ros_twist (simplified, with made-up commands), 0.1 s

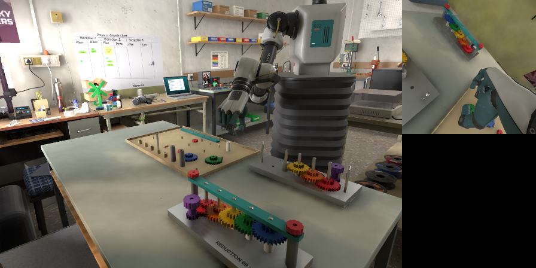R 534 -355 929, 1 -1 -100, 92 -39 1, 23, tips 17 20 107, 17 73 108, 6 43 74, -10 40 66, -21 39 60. Base. Camera 1265 -348 1160, -94 -16 -30, -15 99 -3

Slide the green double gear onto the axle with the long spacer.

twist: {linear: {x: -0.060, y: -0.158, z: -0.083}, angular: {x: 0.01, y: 0.03, z: 0.42}}
gripper: {position: 0.023}
thumb: {thumb_x: 0.000, thumb_y: 0.000, thumb_z: 0.000}
index: {index_x: 0.000, index_y: 0.000, index_z: 0.000}
middle: {middle_x: 0.000, middle_y: 0.000, middle_z: 0.000}
ring: {ring_x: 0.000, ring_y: 0.000, ring_z: 0.000}
little: {little_x: 0.000, little_y: 0.000, little_z: 0.000}
cmd_vel: {linear: {x: 0.000, y: 0.000}, angular: {z: 0.00}}
